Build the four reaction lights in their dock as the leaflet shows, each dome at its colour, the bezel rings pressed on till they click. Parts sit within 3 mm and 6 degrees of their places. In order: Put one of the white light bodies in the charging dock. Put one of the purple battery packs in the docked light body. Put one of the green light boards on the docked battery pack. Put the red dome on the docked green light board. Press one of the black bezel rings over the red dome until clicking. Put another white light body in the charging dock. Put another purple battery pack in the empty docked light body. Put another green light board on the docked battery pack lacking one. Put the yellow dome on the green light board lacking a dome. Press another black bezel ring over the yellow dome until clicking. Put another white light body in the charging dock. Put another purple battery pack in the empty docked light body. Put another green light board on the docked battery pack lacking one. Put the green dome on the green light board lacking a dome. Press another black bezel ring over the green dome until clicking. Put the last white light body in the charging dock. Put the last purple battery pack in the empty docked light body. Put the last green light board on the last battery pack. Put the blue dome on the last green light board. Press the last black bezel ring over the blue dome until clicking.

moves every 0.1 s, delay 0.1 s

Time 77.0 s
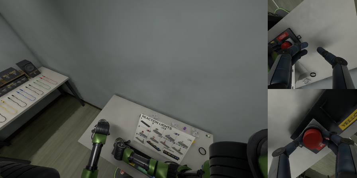C549 R473741296501600499534499406048t500467645i512534646m488531646e553657247 L443709320500600500454500589024t500521645i512480647m488479647e442655219

hold
hold
R500501500t500516496i500485497m500488497
R499502499t500505499i500495499m500496499
Rt500499500i500501500m500501500
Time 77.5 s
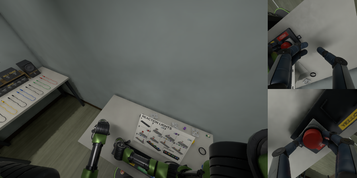C549 R473741296501600499534499406048t500467645i512534646m488531646e553657247 L443709320500600500454500589024t500521645i512480647m488479647e442655219

R500501499t500498500i500502500m500502500
Rt500497500i500503500m500503500
R500497499t500496500i500504500m500504500
R500484499t500495500i500505500m500506500
R503469500500501500500i500502500
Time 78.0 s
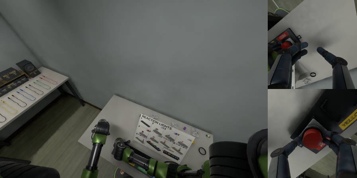C549 R472741296501600499534499406057t500463645i512538646m488535646e553657248 L443709320500600500454500589024t500521645i512480647m488479647e442655219

R519456504500506500500
R538449509501513500500t500498500i500500501m500502500
R554445514502519500500m500502501
R563444518502524500500t500498500i500501500
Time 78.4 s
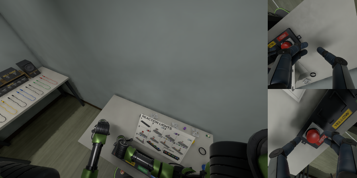C549 R479727298500600500526500403063t500459645i512540647m488539646e559657245 L443709320500600500454500589024t500521645i512480647m488479647e442655219

R567444521502528499500
R567444522501530498500i500501500m500501500
R565443522501532496500i500501500
R564443522501532496500t500498500i500502500m500502500
